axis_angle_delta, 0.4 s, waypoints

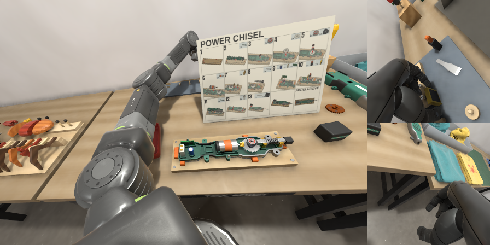R 431 -274 154, 2 -9 -100, 98 20 0, 18, tips 15 24 124, 15 70 125, 6 43 74, -10 41 66, -22 39 59. L 623 545 35, 9 6 -99, -80 59 -4, 25, tips 15 -19 124, 15 -75 125, 6 -43 74, -10 -40 66, -21 -39 59. Base. Head 54 39. Camera 141 70 381, 32 63 -71, 80 -58 -16

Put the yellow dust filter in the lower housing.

right position: 0.1 0.0 0.0; rotation: -0.18 -0.98 -0.02 0.1; gripper: 1.7; thumb: -0.1 0.0 0.0; index: 0.0 0.0 0.0; middle: 0.0 0.0 -0.1; ring: 0.0 0.0 -0.1; little: 0.0 0.0 -0.1
left position: 0.1 0.2 0.0; gripper: 2.1; thumb: 0.0 -0.2 0.0; index: 0.0 0.1 0.0; middle: 0.0 0.0 0.0; ring: 0.0 0.0 0.0; little: 0.0 0.0 -0.1
base: 0.0 0.0 0.0
